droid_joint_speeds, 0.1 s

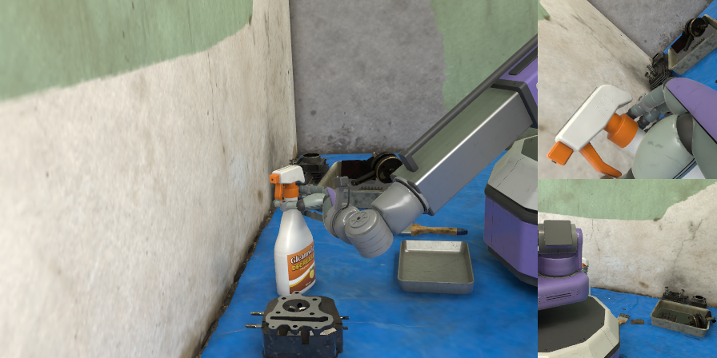R joints -77 58 232 87 85 32, 414 588 210, 87 49 0, 49 -87 0, 59, tips 15 6 122, 21 82 123, 4 78 123, -12 80 120, -27 85 106. Torso joints 63. Camera -545 1281 591, 80 -54 -28, -58 -82 -7

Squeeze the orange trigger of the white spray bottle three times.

[0.00, 0.00, 0.000, 0.00, 0.00, 0.00, 0.57, 0.006, 0.034, -0.005, 0.000, -0.017, 0.000, 0.000, -0.012, -0.004, 0.000, 0.000, 0.000, 0.003, 0.012, -0.005, 0.000]
